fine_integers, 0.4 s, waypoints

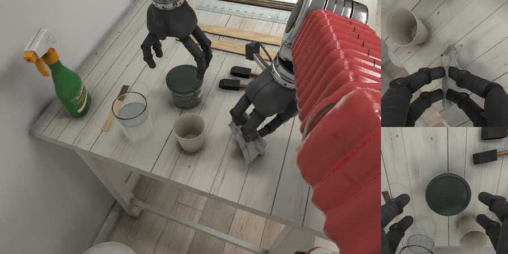R 727 -217 123, 0 0 -100, -100 0 0, 97, tips 18 -57 147, 18 56 147, -18 57 147, -18 -57 147. L 534 -114 105, 26 7 -96, -63 -75 -22, 0, tips 19 9 144, 18 -6 143, -18 -7 144, -18 8 144. Camera 495 198 561, 27 -50 -82, -93 -37 -8
72740,-21681,12303,22203,-22178,0,9704,1836,-5684,14709,1842,5621,14703,-1842,5702,14701,-1842,-5692,14696,53424,-11445,10455,-27818,10418,-3294,0,1874,946,14398,1842,-581,14294,-1842,-705,14354,-1842,815,14376

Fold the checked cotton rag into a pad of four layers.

72755,-21682,12301,22203,-22178,0,9748,1837,-5700,14706,1842,5657,14698,-1842,5739,14695,-1842,-5726,14691,54787,-10679,10491,-24974,13471,-4539,0,1839,-1703,12756,1842,2974,11654,-1842,3072,11558,-1842,-2931,11698
